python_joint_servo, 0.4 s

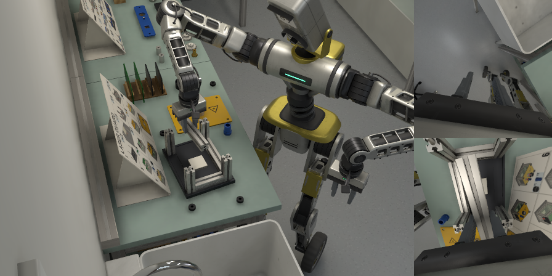R joints -38 120 35 125 -75 72 -11, 350 -276 167, 0 0 -100, 88 -47 0, 30. L joints 125 70 -124 121 -80 84 46, 360 300 172, 0 0 -100, -2 -100 0, 44. Torso joints 474. Base. Camera 1444 483 1475, -59 -37 -72, -53 85 0
right.servo_j([-0.663, 2.090, 0.607, 2.182, -1.302, 1.248, -0.199])
right.gripper.move(0.030)
left.servo_j([2.188, 1.230, -2.157, 2.119, -1.399, 1.471, 0.802])
left.gripper.move(0.044)
torso.move(0.474)
base.move(0.000, 0.000, 0.000)

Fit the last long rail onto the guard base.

right.servo_j([-0.668, 2.109, 0.619, 2.144, -1.277, 1.253, -0.212])
right.gripper.move(0.001)
left.servo_j([2.187, 1.230, -2.158, 2.118, -1.399, 1.471, 0.801])
